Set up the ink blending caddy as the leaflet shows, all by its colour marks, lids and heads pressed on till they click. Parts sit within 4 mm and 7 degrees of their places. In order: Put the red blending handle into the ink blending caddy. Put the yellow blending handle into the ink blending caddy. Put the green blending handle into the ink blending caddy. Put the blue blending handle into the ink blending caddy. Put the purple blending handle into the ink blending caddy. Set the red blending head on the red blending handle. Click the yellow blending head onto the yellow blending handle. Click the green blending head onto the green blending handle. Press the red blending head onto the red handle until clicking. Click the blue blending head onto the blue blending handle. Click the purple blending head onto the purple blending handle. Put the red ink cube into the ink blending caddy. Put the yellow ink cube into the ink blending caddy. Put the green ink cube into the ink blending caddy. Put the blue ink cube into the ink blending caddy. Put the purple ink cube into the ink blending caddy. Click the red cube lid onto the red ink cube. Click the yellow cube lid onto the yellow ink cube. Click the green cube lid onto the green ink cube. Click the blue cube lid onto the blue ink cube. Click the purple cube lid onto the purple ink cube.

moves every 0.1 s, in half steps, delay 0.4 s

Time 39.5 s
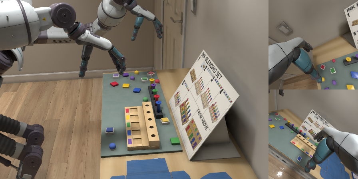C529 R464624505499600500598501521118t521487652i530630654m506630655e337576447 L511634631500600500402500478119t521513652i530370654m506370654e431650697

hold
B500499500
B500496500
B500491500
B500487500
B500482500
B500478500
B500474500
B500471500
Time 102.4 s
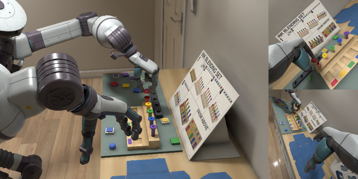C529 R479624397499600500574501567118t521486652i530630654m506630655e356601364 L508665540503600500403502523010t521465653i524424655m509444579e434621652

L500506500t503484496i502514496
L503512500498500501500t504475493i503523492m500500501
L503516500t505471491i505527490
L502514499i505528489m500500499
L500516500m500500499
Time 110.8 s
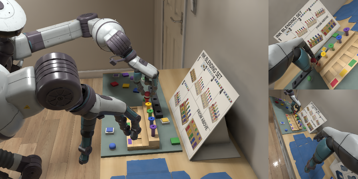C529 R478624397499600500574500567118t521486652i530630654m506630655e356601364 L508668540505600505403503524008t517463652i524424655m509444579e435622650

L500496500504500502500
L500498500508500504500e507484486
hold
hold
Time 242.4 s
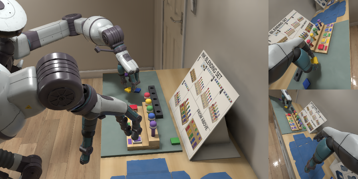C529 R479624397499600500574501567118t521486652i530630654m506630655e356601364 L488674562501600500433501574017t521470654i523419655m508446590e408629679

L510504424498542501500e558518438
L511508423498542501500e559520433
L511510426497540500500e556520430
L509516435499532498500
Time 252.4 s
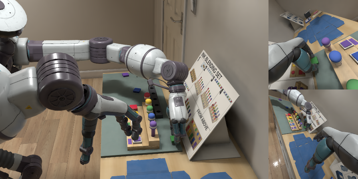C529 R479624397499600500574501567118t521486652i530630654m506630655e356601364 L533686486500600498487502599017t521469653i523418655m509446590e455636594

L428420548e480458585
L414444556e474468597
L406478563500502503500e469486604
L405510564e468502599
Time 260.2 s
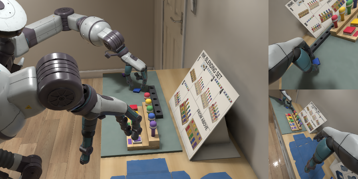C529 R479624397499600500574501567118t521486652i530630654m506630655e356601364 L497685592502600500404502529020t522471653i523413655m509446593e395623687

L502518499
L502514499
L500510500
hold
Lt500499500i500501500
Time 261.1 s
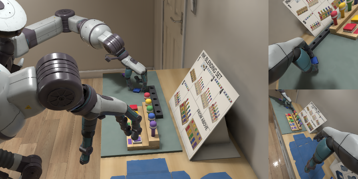C529 R479624397499600500574501567118t521486652i530630654m506630655e356601364 L497690592502600500404502528020t522470653i523413655m509446593e396625687

Lt500499500i500501500
L501506502m500500498
L501502502
L501498502t500497500i500502500m500500497
L501488502
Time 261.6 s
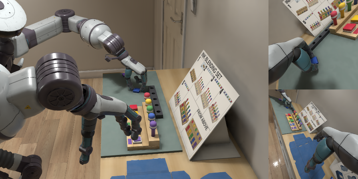C529 R479624397499600500574501567118t521486652i530630654m506630655e356601364 L497689592501600500404501528017t521469653i523418655m509446593e396625687

L500476497
L498458491
L497444481500502500500e506472495
L499430459500508500500e520458483
L499424436500518500500
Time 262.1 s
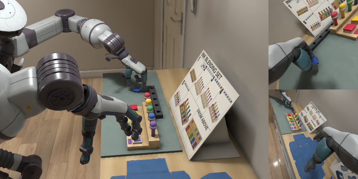C529 R479624397499600500574501567118t521486652i530630654m506630655e356601364 L497688592502600500404502528017t521469654i523417655m509446590e396625687

L499426415500528500500
L497444406500536500500
L500452401500540500500e555476459
L499462399500540500500e558478454
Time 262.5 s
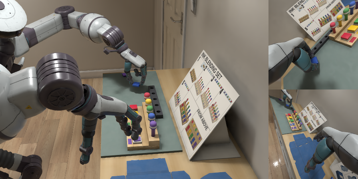C529 R479624398499600500574501567118t521486652i530630654m506630655e356602364 L497676586502600500405502531016t521469654i523417655m509446589e397620686

L499470396498540501500e560486450
L498476395497540500500e560494447
L498488398498538501500e560500444
L498494398498538501500e559504443
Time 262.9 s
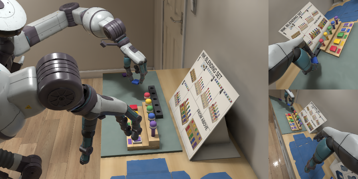C529 R479624397499600500574501567118t521486652i530630654m506630655e356601364 L496665568502600500416502554016t521469654i523417655m509446589e407614678

L499496399498540501500
L499502399499540498500
L498510398499540498500e562524427
L498514398499538498500e559526424
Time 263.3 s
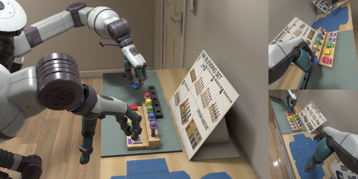C529 R479624397499600500574501567118t521486652i530630654m506630655e356601364 L496661547501600499433501574016t521469654i523417655m509446589e419612668

L498522398498538501500e558530420
L499528399498538501500e554534418
L499544402500538500500e553540411
L500550406499536498500e547548413
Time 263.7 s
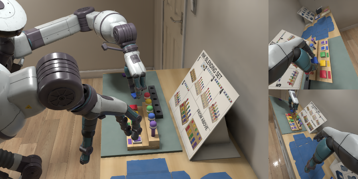C529 R479624397499600500574501567118t521486652i530630654m506630655e356601364 L495662527501600499456502590016t521469654i523417655m509446589e431615654

L499556428500524500500e533546436
L499552452e518530462
L499540477499502498500
L498530491
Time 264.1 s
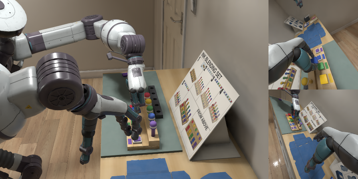C529 R479624397499600500574501567118t521486652i530630654m506630655e356601364 L495668507500600499481501598016t521469654i523417655m509446589e443621637

L500522500
L502514499
L502508499
hold
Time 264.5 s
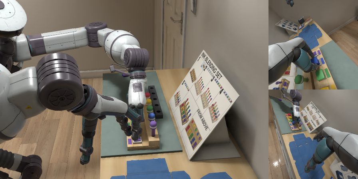C529 R479624397499600500574501567118t521486652i530630654m506630655e356601364 L495678497500600498489502599016t521469654i523417655m509446589e448628627

hold
hold
L500506500
L499512498500502500500
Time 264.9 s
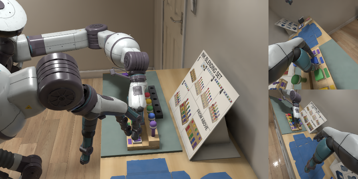C529 R479624397499600500574501567118t521486652i530630654m506630655e356601364 L495681497500600498489502599016t521469654i523417655m509446589e448630627

L497516500
L500512500
L500508500
hold
hold
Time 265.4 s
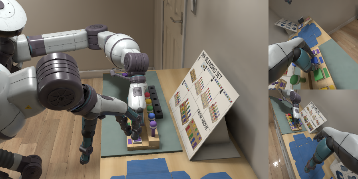C529 R479624397499600500574501567118t521486652i530630654m506630655e356601364 L495682497501600498490502599016t521469654i523417655m509446589e448631627

hold
L500504500t501491498i501508498
L500506500t502482495i503518495m500500497
L500508500t503473492i505526491m500500496
L500510500t503472491i505527490m500500496
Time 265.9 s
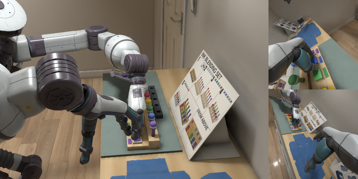C529 R479624397499600500574501567118t521486652i530630654m506630655e356601364 L495683497501600498490502599016t521469654i523417655m509446589e448632627

L500510500i504528490m500500496
L500512500m500500496
Lm500500496
Lm500500497
Lm500499497
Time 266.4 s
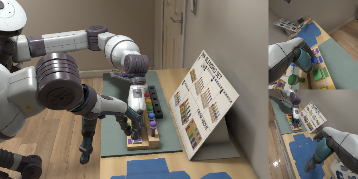C529 R479624397499600500574501567118t521486652i530630654m506630655e356601364 L495683497501600498490502599014t521467653i524419655m509446586e448633627

L500510500501500502500
hold
hold
L500508500
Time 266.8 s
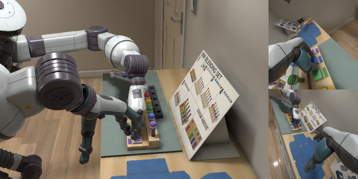C529 R478624397499600500574501567118t521486652i530630654m506630655e356601364 L495684497501600498490502599014t521467653i523419654m509446581e448633627

L500504500t503479494i503521494
Lt501493499i501507499
Lt500501500i500500499
Li500500499
Li500499500
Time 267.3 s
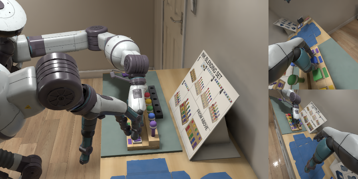C529 R478624397499600500574501567118t521486652i530630654m506630655e356601364 L494684497500600498490502599014t521467653i523419654m509445579e448633627

Lt500501500
L501500502t500503500i500498500
L500488500e500488500
L500474503e498480504
L498462523e493478519
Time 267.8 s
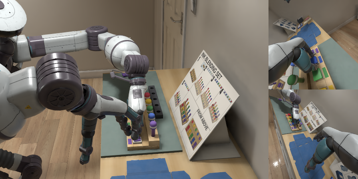C529 R479624397499600500574501567118t521486652i530630654m506630655e356601364 L494684497500600498490502599017t521469653i523417654m509445579e448633627

L494460546i500499500m500501506e482482541
L493468579500498500500t501500500m500502509e470488567
L489480603500496500500i500499500m500502509e458494584
L489496618500494503500m499500507e451504594
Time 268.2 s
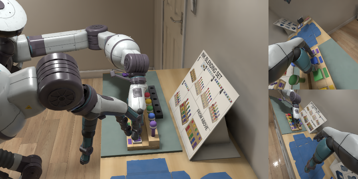C529 R479624397499600500574501567118t521486652i530630654m506630655e356601364 L495682497500600498490502599020t521471653i523415654m509445579e448631627

L488498620500494503500m499499505e445506593
L489502618501494502500e439508593
L489500618500494500500e437506587
L489500618501494502500e433506585
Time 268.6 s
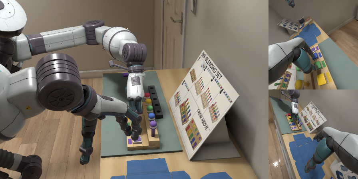C529 R479624397499600500574500567118t521486652i530630654m506630655e356601364 L493675511501600498489502599020t521471653i523414654m509447587e442628639

L488500620501494502500m500500501e432508578
L489500618501494502500i499500500e431508571
L489500618501494502500e429506567
L488502617501494502500e428504563
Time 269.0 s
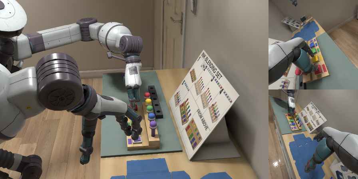C529 R479624397499600500574500567118t521486652i530630654m506630655e356601364 L491675535501600498484502599021t521471653i523413654m508446592e430629657

L487502618501494502500e427506559
L489500618501494502500e425506557
L489500618501494502500e426506552
L489502618501494502500e425504547
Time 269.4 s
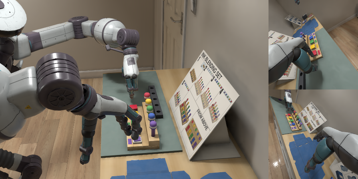C529 R479624397499600500574500567118t521486652i530630654m506630655e356601364 L488675561501600498480502598021t521471653i522413654m508446593e412631676

L489496618500494500500e424500543
L487502618501494502500e430502538
L488500617501492502500e430504535
L489502618501492502500e438502529
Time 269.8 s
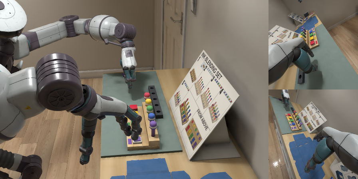C529 R479625397499600500574500567118t521486652i530630654m506630655e356602364 L486676582501600498476502597021t521471653i522413654m508446593e401633684

L489504618501494502500e438502526
L488512617501494502500e443504522
L490518610500494500500e447506518
L490528591e459508513
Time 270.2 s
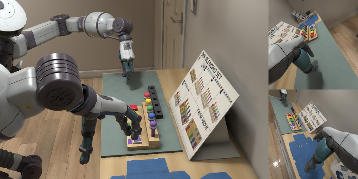C529 R479624397499600500574500567118t521486652i530630654m506630655e356601364 L484675606501600498472502596021t521471653i522413654m508446593e386633692

L494532568
L498532541
L500526521
L499520508
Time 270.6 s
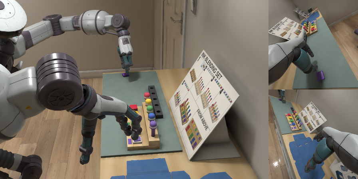C529 R479624397499600500574500567118t521486652i530630654m506630655e356601364 L482677629501600498467502594021t521471653i522413654m508446593e373634697

L500514503
L500508500
hold
hold
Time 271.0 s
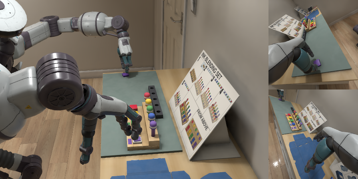C529 R479624397499600500574501567118t521486652i530630654m506630655e356601364 L481683639501600497467503594021t521471653i522413654m508446593e369636698

hold
L503508500500494500500
L503516500500492500500
L501522502501494502500
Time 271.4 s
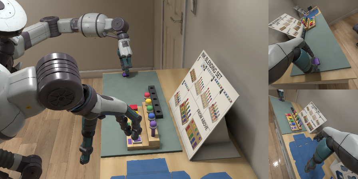C529 R479624397499600500574501567118t521486652i530630654m506630655e356601364 L481685639501600498467502594021t521471653i522413654m508446593e369637699

L501518502
L500516500500498500500
L500510500
L500506500
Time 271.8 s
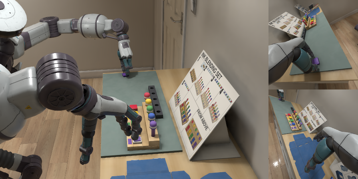C529 R479624397499600500574501567118t521486652i530630654m506630655e356601364 L481687639500600498464502593021t521471653i522413654m508446593e369637699

hold
Lt500499500
Lt500496500i500504500
hold
